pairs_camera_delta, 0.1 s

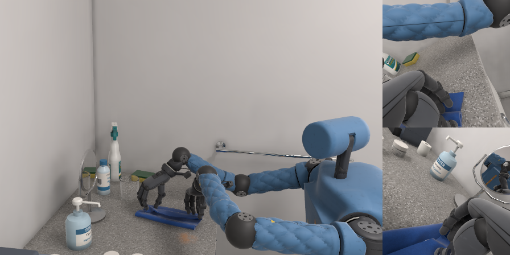R -154 299 1458, -14 96 23, -91 -3 -42, 22, tips 17 28 124, 25 66 124, 6 66 125, -14 66 121. L 26 317 1416, -5 96 28, 31 28 -91, 21, tips 17 -28 124, 25 -66 125, 6 -65 124, -14 -65 121. Camera 737, 5 -96 -28

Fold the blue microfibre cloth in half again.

R: position x=+0 y=+0 z=-1 grip=-1 thumb thumb_x=+0 thumb_y=+0 thumb_z=+0 index index_x=+0 index_y=+0 index_z=+0 middle middle_x=+0 middle_y=+0 middle_z=+0 ring ring_x=+0 ring_y=-1 ring_z=+0 | L: position x=+0 y=+1 z=-1 rotation rx=+0.0 ry=+0.1 rz=-0.1 grip=-1 thumb thumb_x=+0 thumb_y=+0 thumb_z=+0 index index_x=+0 index_y=+0 index_z=-1 middle middle_x=+0 middle_y=+0 middle_z=+0 ring ring_x=+0 ring_y=+0 ring_z=+0
